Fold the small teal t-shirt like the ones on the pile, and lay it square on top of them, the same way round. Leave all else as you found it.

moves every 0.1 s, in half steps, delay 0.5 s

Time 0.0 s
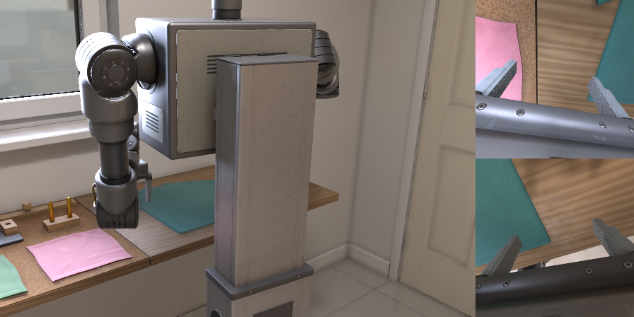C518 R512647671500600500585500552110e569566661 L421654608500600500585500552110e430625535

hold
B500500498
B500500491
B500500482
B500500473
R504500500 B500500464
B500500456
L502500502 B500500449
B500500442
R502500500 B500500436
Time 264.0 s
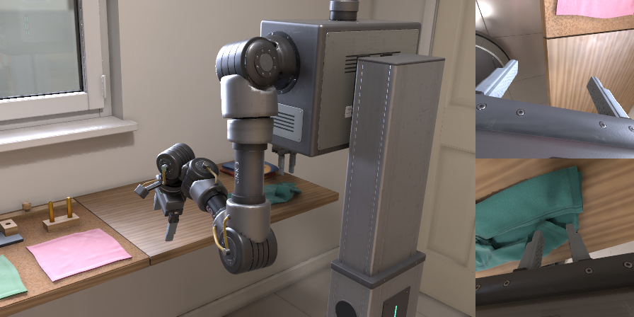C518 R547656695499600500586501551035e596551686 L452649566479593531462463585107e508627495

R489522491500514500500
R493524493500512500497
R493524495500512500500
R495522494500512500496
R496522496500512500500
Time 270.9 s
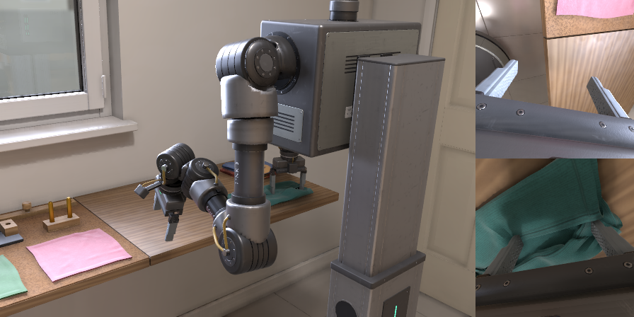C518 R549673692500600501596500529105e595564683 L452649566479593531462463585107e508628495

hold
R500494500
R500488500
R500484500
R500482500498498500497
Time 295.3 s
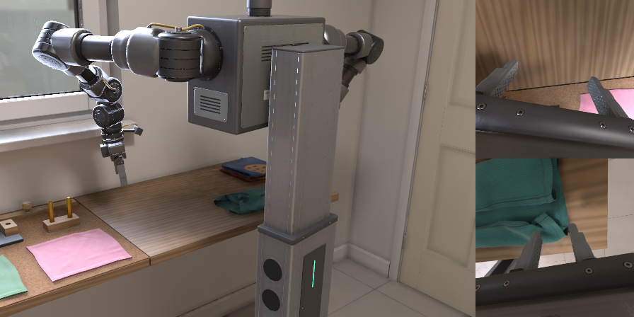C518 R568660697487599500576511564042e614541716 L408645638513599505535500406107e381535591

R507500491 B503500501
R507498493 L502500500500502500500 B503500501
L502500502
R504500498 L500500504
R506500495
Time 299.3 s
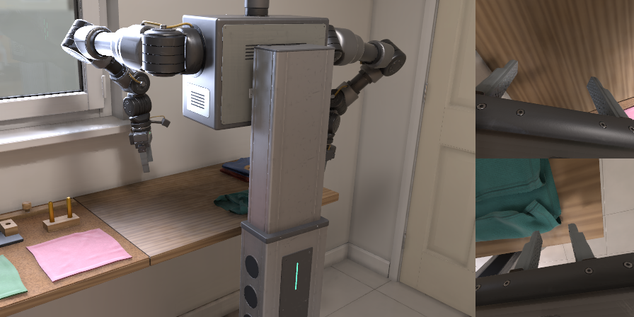C518 R574660694486599500579511561042e630549703 L425645672514599501506500400107e387536632

R466500518500492500500 B500500477
R462498518500490500500 L502500502 B500500476
R462498518500490500500 B500500476
R462500518500490500500 B500500476
R462500520500490500500 B500500476
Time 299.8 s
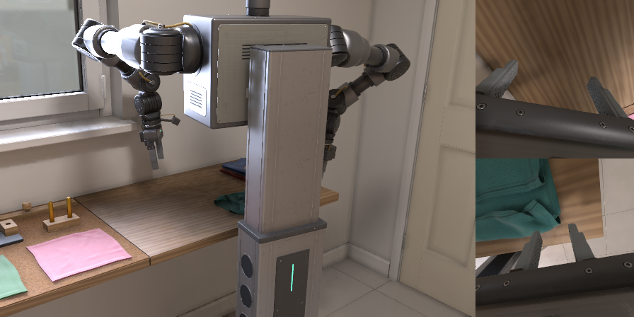C518 R574660693486599500579511560042e633552700 L433644680514599499498500400107e391536643

R462500520500490500500 B500500476
R460500518500490500500 L500500500500502500500 B500500475
R460500518500490500500 B500500475
R460500520500488500500 L502500502 B500500474
R462500520500488498500 B500500474
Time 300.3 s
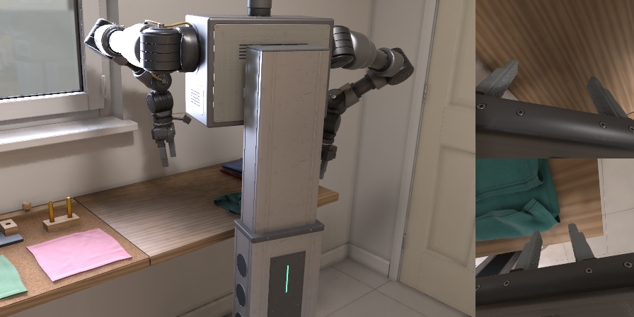C518 R574660693486599500579511560042e636556696 L442645687514599498489500401107e397536655

R460500518500490500500 B500500475
R458498521500490500500 B500500475
R458498521500488500500 B500500474
R458498521502488500500 B500500474
R460500520500490500500 B500500474
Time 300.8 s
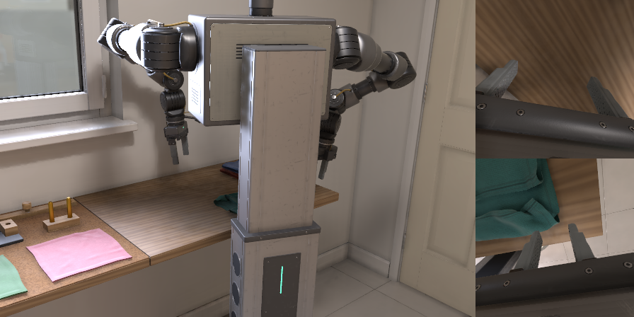C518 R575660693486599500579511560042e637558692 L452645694514599497478500402107e404536666

R460500520500490500500 B500500475
R458500521500488500500e457500535 B500500475
R458500521500488500500 B500500474
R458500521500490500500 B500500474
R460500520500490500500 B500500475
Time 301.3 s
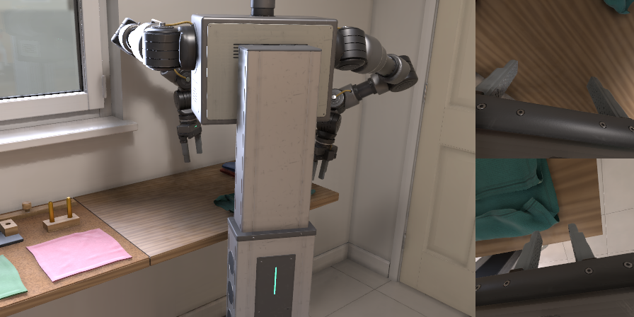C518 R575660693486599501579511560042e638561688 L462645700513599495469500405107e412536677

R460500520500488500500 B500500475
R458500521500488500500 B500500475
R458498521500490500500 B500500475
R460498520500490500500 L498500498 B500500476
R460500520502490500500 B500500475
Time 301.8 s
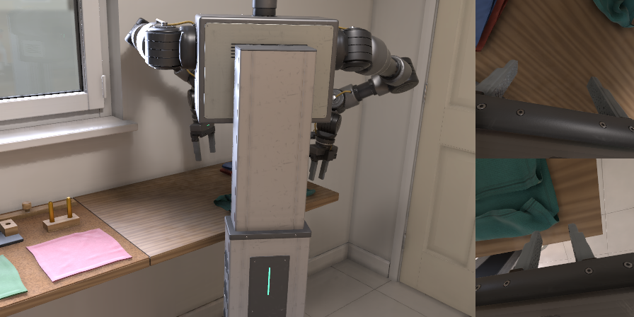C518 R575660693486599500580511559042e638562684 L474645705513599494460500408107e421536686

R460500520502488500500 B500500476
R460500518500488500500 B500500476
R462498520500490500500 B500500477
R462500518500490500500 L498500500 B500500476
R462500520500490500500 B500500477
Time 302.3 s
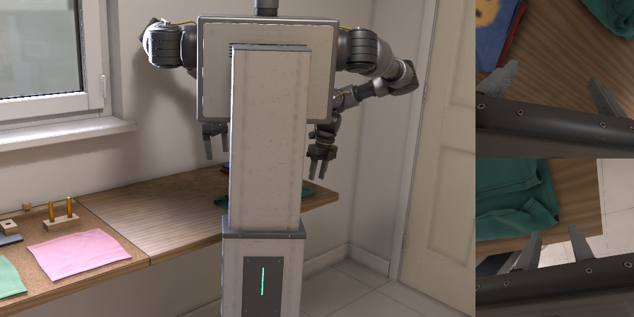C518 R575660693486599500580511560042e637563680 L485645709512599493452500412107e431536695

R462500518500490500500 B500500478
R462498518500490500500e461496526 L498500498500498500500 B500500478
R464500518500490500500 B500500478
R464500518500490500500 B500500479
R466500518500492500500 L498500500 B500500479
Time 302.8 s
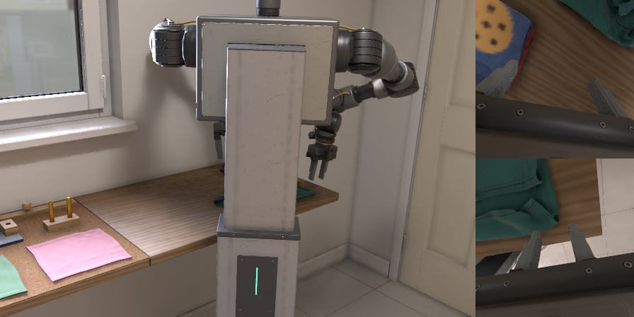C518 R575660693486599500579511560042e636564675 L495645711511599492444500417107e441536702

R465498516500492500500 B500500480
R468498518500492500500 L498498500 B500500480
R465498516500490500500 L498498498 B500500481
R467500516502490500500 L496500498 B500500481
R467500516502492500500 B500500482
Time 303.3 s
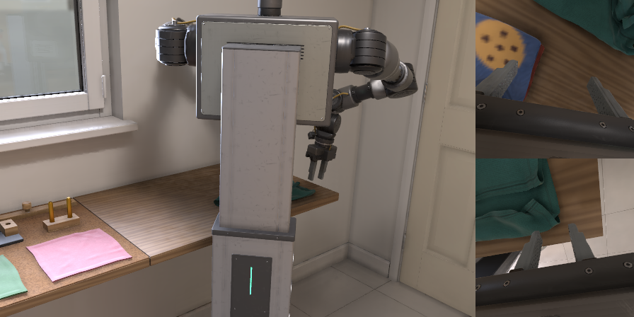C518 R574660693486599500579511560042e634564672 L505645712511599491438500421107e450536708

R469500515500492500500 B500500483
R471500515500492500500 L498500500500498500500 B500500483
R471500515500492500500 B500500483
R473500513500494500500 L496500500 B500500484
R473498513500494500500 L496498498 B500500485
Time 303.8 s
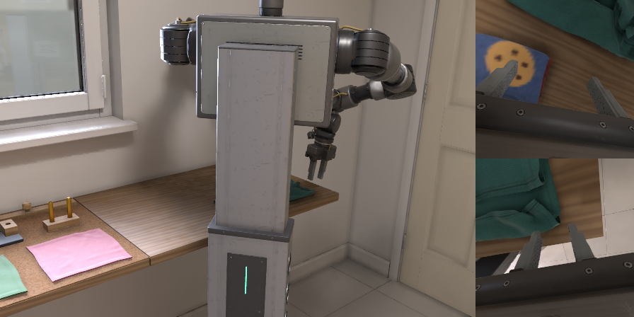C518 R574660693486599501579510561042e632565668 L514645713510599490433500426107e459536713

R473500511500492500500e470494519 B500500486
R475500513500492500500 B500500486
R477500511500494500500 L496500500 B500500487
R479498510500494500500 B500500488
R477498511500494500500 L496500500500498500500 B500500488
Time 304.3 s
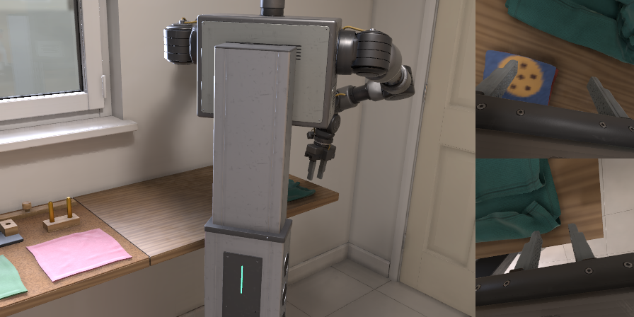C518 R574660694486599500579511560042e630565665 L521645713510599490429500430107e466536717

R479500510500494500500 B500500489
R481500510500496500500 B500500490
R483500508500496500500 L498500500 B500500491
R483500508500496500500 L496500500 B500500491
R485500508500496500500 B500500492
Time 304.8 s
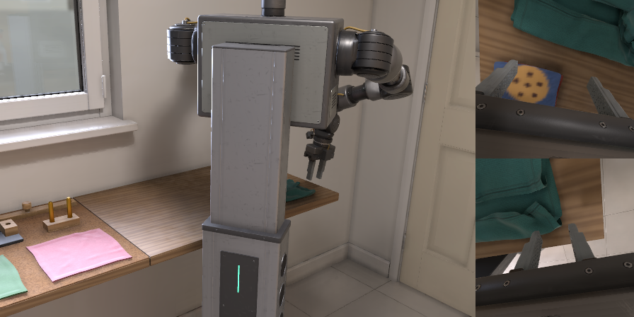C518 R573660694486599500578511561042e628564663 L526645713509599489425500433107e472536719

R485500506500496500500 L496500498 B500500492
R487500505500496500500 B500500493
R488500505 L496500500500498500500 B500500494
R488500505502496500500 L496500500 B500500495
R490500505 L496500500 B500500496
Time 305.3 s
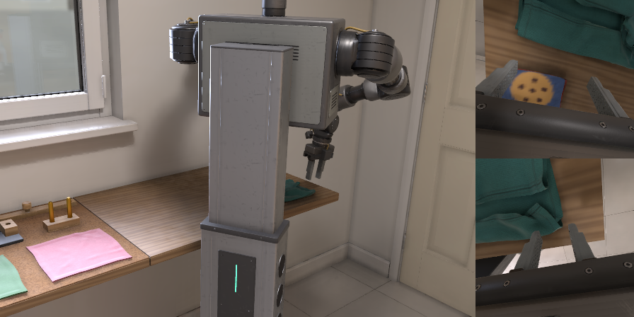C518 R572660694486599500578511562042e625564662 L530645713509599489423500436107e476536721

R490500505500498500500 L496500500 B500500497
R492498503 L496500500 B500500498
R494498503500498500500 L496500500 B500500498
R496500502 L496498500500498500500
R496500502
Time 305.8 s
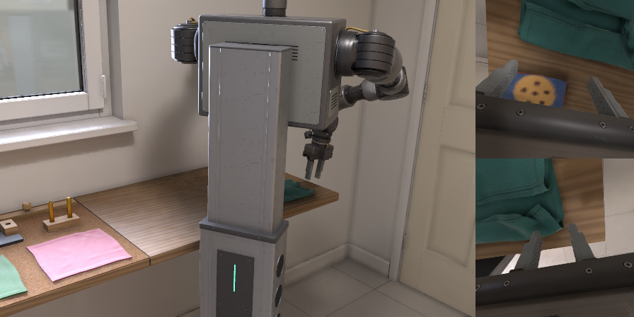C518 R571660695486599500577511562042e624565661 L532645712509599489423500437107e479536722

R496500500 L496500500
hold
R498500500
hold
hold
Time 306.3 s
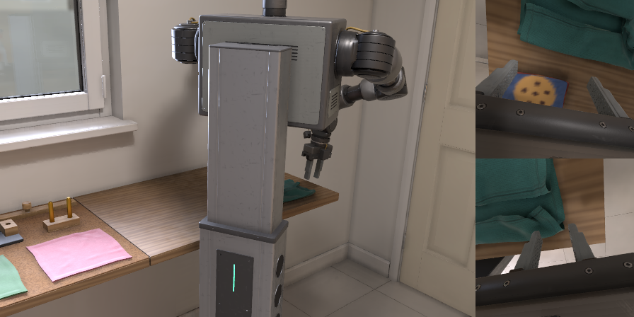C518 R571660695486599500577511563042e623564661 L532645712509599489423500437107e479536723

hold
R500504500
R500506500
R498512500
R498516500498500500500
R498520498
R500522498498498500500
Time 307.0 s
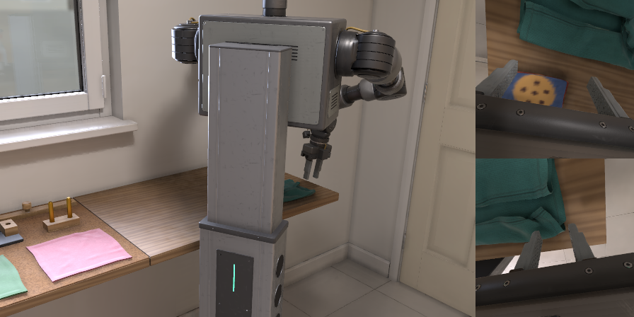C518 R570660695486599500577511563042e622565661 L532645713509599489423500437107e478536723

R500524498498498500500
R498524500498498500500
R498526500498500498500
R498526500498500498500
R500522500
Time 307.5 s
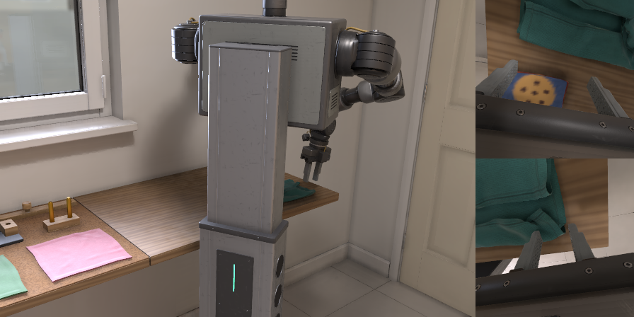C518 R570663695486599499577511563042e621567661 L532645713509599489423500437107e478536723

R500518500498498500500
R500514500
R502510500
hold
hold
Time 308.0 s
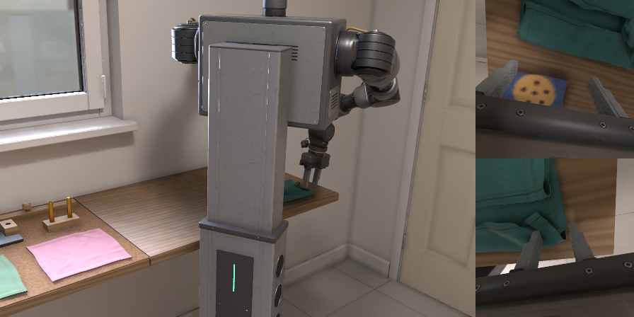C518 R570670695487599497577512563042e617570661 L532645713509599489423500437107e478536723

hold
hold
hold
R500498502
hold
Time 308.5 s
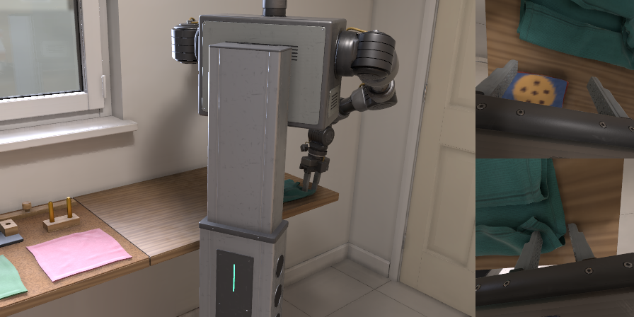C518 R570673695487599496576513564042e615572661 L532645713509599489423500437107e478536723

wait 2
R500502500
hold
R500504498
R500504500
R500504500
R500504500
hold
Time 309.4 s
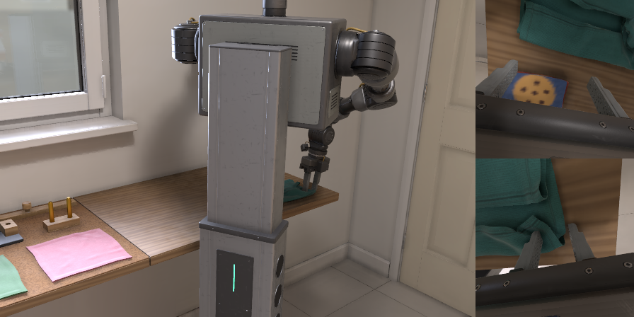C518 R570673696487599496576513564042e615572661 L532645713509599489423500437107e478536723

hold
hold
hold
hold
hold
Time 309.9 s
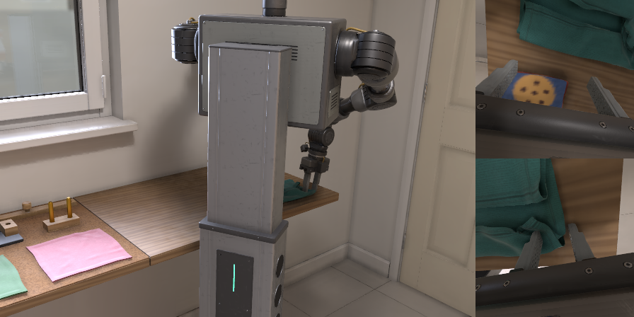C518 R570673695487599496576513564041e615573661 L532645712509599489423500437107e478536723

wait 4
R500502500
hold
hold
R500504500500500500500
R500504500502500498500
hold
R500504500504500496500
R500504500504500498497
R498502498
R498502498498500500500
hold
R498504498498500502497
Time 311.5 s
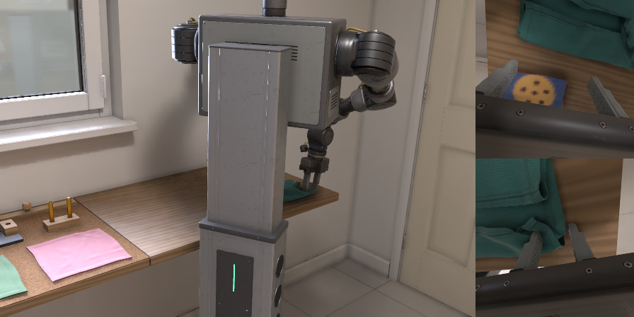C518 R570673695488599497576511564041e615573661 L532645712509599489423500437107e478536723

R496504496
R496502496498500502497
R495502494498500502500
R496502496498500502497
R496504496498500504500
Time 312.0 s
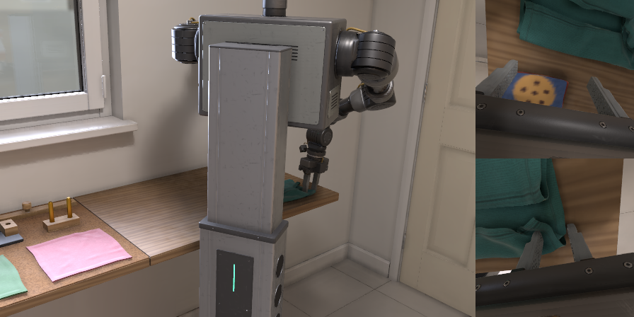C518 R570674695490599497577510564036e614573661 L532645713509599489423500437107e478536723

R496504496496500504497
R494502497
R496502496496500504497
R493502495
R496504496496500504497
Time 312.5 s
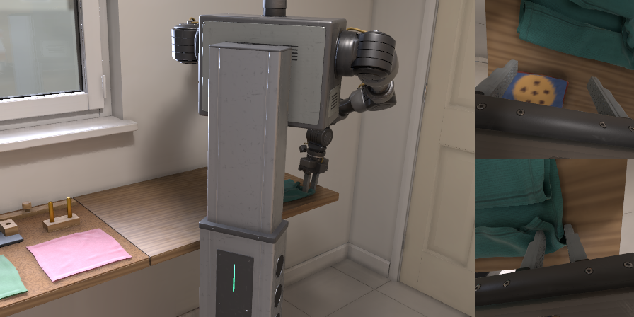C518 R569674695488599497576511563030e615573661 L532645713509599489423500437107e478536723

R495504494496500504500
R496502496494500505497
R496502496495500507500
R496502496497500506497
R496504496498500504500
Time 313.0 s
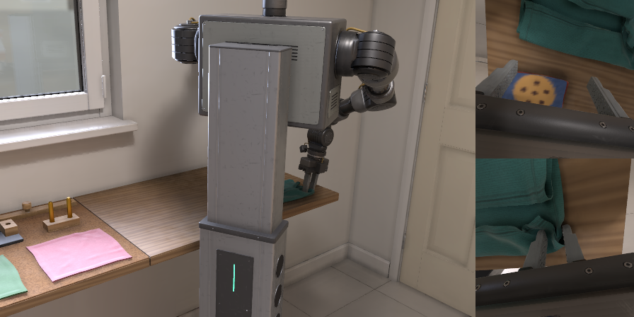C518 R568673694485599495576515563022e615573660 L532645713509599489423500437107e478536723

hold
hold
R498504496498500500497
R495504494
R495504494500500500497
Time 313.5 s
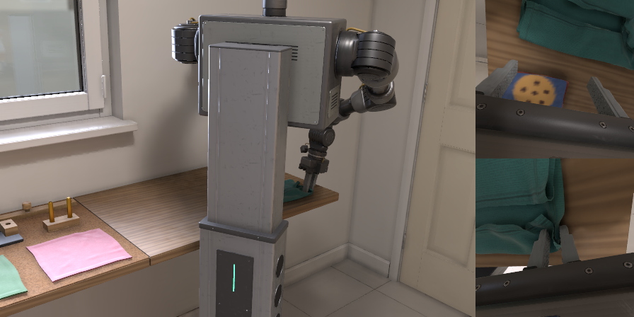C518 R568673694482598492575519563017e615574660 L532645713509599489423500437107e478536723

hold
R497502494500500502497
R498504496
R500504498
hold
R500504498500500500497
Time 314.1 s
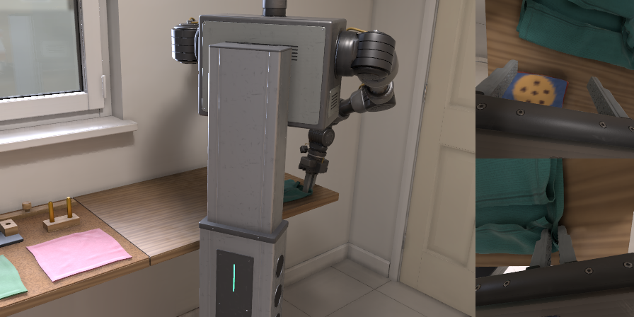C518 R567673694482598491575520563012e614574660 L532645713509599489423500437107e478536723

hold
hold
hold
hold
hold
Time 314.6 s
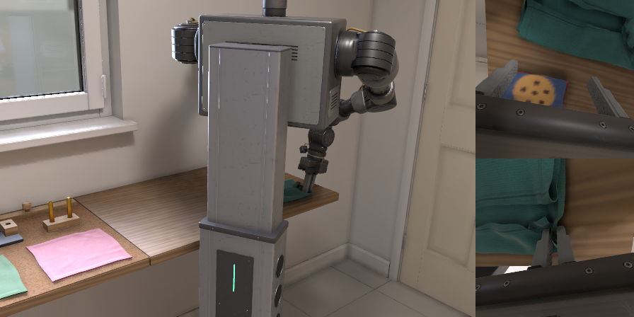C518 R567673693481598491575520563009e615574660 L532645712509599489423500437107e478536723

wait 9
R500502498 L504500502
R500500500 L510502503500500502496
R502498500 L514504502
L515504504500500502493
R502500500502502500500 L515504504500500502500
R500500500504502502500 L518506502500500502496
R502500498508502503500 L520508502500500502500
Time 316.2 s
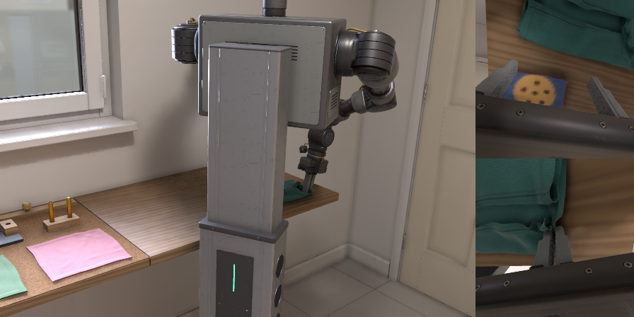C518 R566673693481598492575520563005e615574660 L532645713509599489423500437107e479536723

R502500500509502505500 L522508502500500502496
R502500500511502507500 L523510504500500502500
R500500500511502507500 L523512504500500504496
R500500498513502507500 L523514504
R498500500513502507500 L523514504500500502495
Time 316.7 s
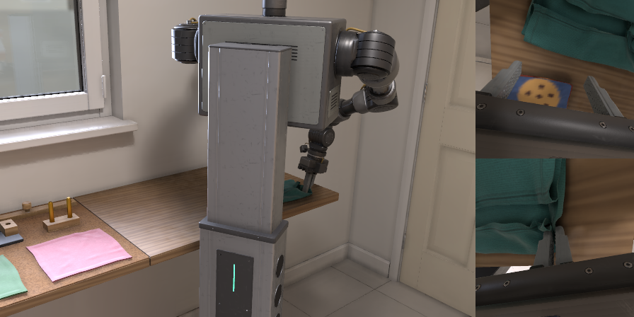C518 R567673693480598493576520562005e616574659 L536646713507599489423498437096e483537722

R500500500513502507500 L521514504500500502500
R498500500513502507500 L519514504500500504495
R498500498513504507500 L518516502500500504500
R500498500513504507500 L520518500498500504495
R500498500513502507500 L520520498
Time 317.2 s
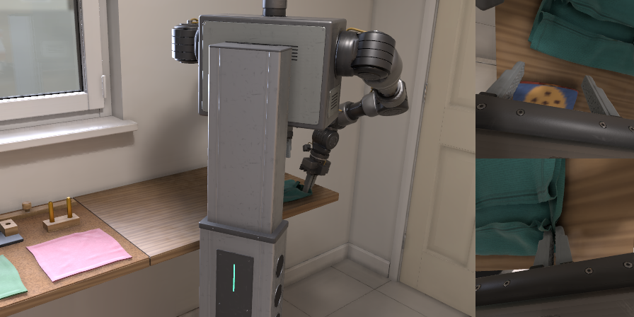C518 R567673693475597503576517563005e624576655 L542649714504599489423496437083e490540720

R500500500511502507500 L518522500500500502496
R498502500509502505500 L516522500500500502500
R500500500506502503500 L514520500500500504495
L514520500e523528487
L514524500500500504495e518530484
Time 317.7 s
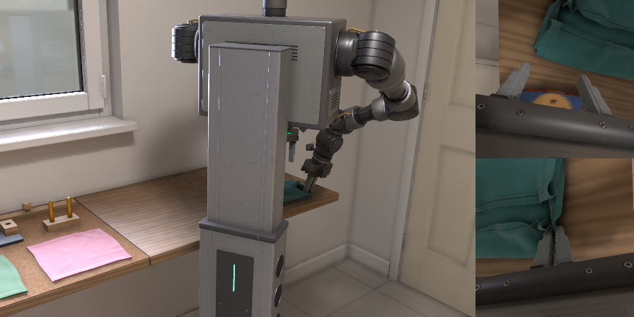C518 R567672693470594514576515563005e630578650 L547653715501599488423493437073e498544717

L512526501e521534486
L510526501500500502496e519530486
L510526499500500502500e516528484
L508526497500500502497
L508524497
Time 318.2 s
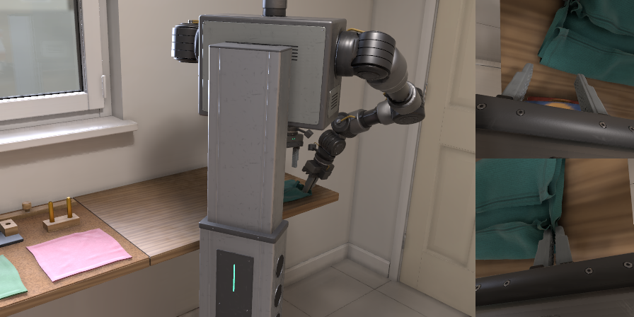C518 R567672693467592520577514563005e634580646 L551658715499599488423491437059e504549714

L506524497500500502497
L504522502
L504522502502500502500
L502520500502500502500e509526487
L502518498500500502496e509526487
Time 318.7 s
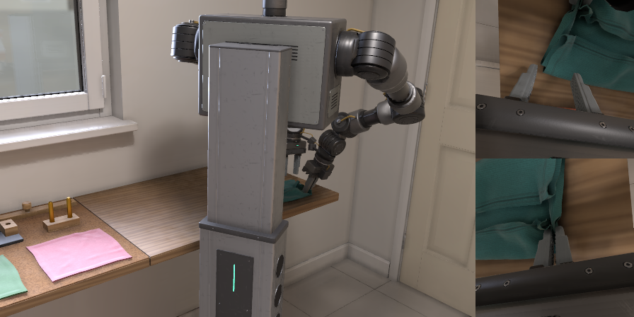C518 R567672693467592520577514563005e634580646 L553665715497599488423490437052e508556710

L500516498
L502514498500500502500
L500510500
hold
hold
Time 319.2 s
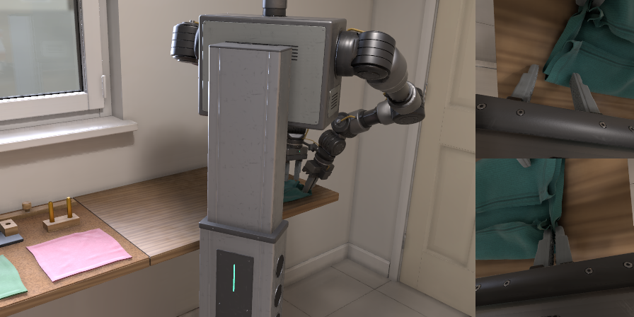C518 R567672693467592520577514563005e634580646 L554670715495599488423489437045e512562706

hold
hold
hold
R498502500
hold
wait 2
